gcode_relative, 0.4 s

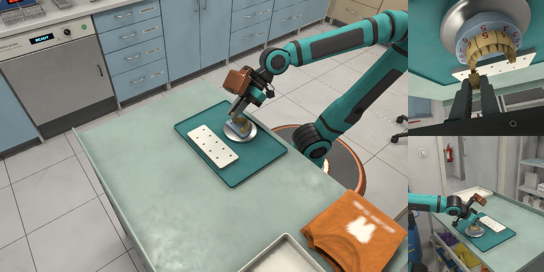R 435 -173 81, 69 -13 -71, 20 98 1, 13. Camera 1004 286 732, -47 -50 -72, -72 69 -1

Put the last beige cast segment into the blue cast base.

G91 G1 X-0.1 Y-0.7 Z-16.3 A0.0 B0.0 C0.0 S0.4
